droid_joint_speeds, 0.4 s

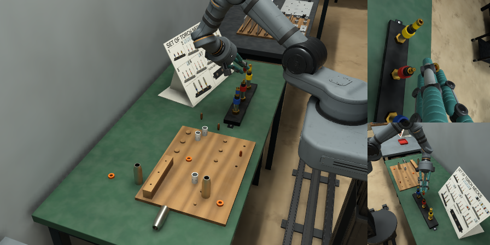R joints 30 -12 49 106 -80 70 41, 435 -385 189, -38 -66 -64, -32 -56 77, 19. Torso joints 872. Base. Camera 168 996 892, 29 -76 -58, -93 -36 0

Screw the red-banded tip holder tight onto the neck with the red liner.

[-0.01, 0.00, -0.01, 0.01, 0.00, 0.01, 0.01, 1.00, 0.000, 0.000, 0.000, -0.001]
